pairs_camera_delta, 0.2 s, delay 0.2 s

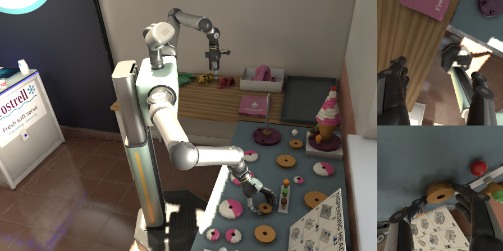R 336 361 1380, 56 82 10, 77 -56 31, 55, tips 0 -32 145, 23 32 149, 0 40 146, -23 40 146. L 160 -319 1889, 9 83 55, 0 55 -83, 126, tips 0 76 145, 23 -74 147, 0 -74 147, -23 -74 147. Base. Camera 1902, -10 -83 -55

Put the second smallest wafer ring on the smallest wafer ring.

R: position x=-2 y=-18 z=-12 rotation rx=+0.0 ry=+0.0 rz=+0.0 grip=-16 thumb thumb_x=+0 thumb_y=+11 thumb_z=-2 index index_x=+0 index_y=-13 index_z=-2 middle middle_x=+0 middle_y=+1 middle_z=+0 ring ring_x=+0 ring_y=+1 ring_z=+0 | L: position x=+0 y=+0 z=+0 | base forward=+0 left=+0 turn_left=+0.0
